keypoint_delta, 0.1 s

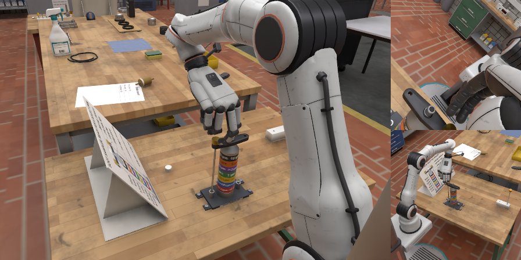R 77 459 689, -1 100 0, 65 0 -76, 33, tips 21 39 177, 34 94 178, 9 94 178, -14 57 94, -30 56 84. Base. Camera 725, 2 55 84, 100 -3 0

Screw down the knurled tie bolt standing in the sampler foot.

R497499500501500491506499510t500500500i500499500m500500500r500500500l501500499
